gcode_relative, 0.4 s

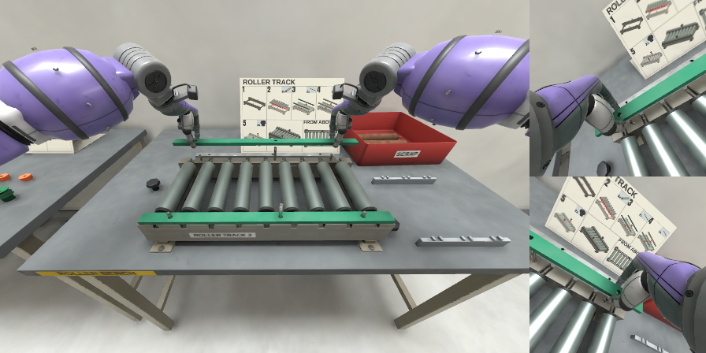R 684 -209 954, 0 0 -100, 100 1 0, 10, tips 15 31 124, 15 66 125, 6 45 63, -10 42 56. L 682 209 954, 0 0 -100, -100 -1 0, 11, tips 15 -29 124, 15 -64 125, 6 -44 63, -10 -42 56. Base. Head 0 39. Camera 203 0 1202, 78 0 -63, 0 -100 0

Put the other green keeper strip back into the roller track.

T1 G91 G1 X0.2 Y0.0 Z-6.8 A0.0 B0.0 C0.0 S0.0
T2 G91 G1 X0.1 Y0.0 Z-6.7 A0.0 B0.0 C0.0 S0.0
